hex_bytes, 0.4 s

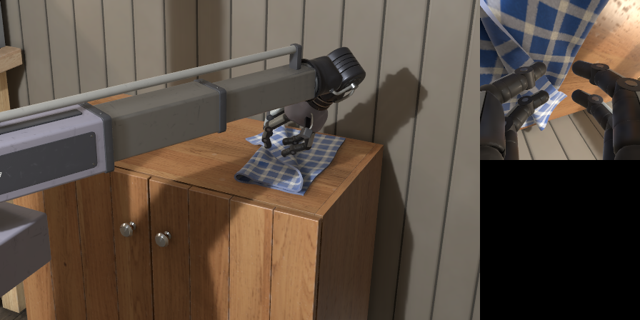R 92 701 1617, -48 80 36, -87 -49 -9, 27, tips 18 -22 147, 18 21 146, -18 21 146, -18 -21 146. Camera 1568, 0 42 91, 100 -1 0

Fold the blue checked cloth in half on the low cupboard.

57D89199C8DC76A4B6CA3800800800800800800800800800800800800
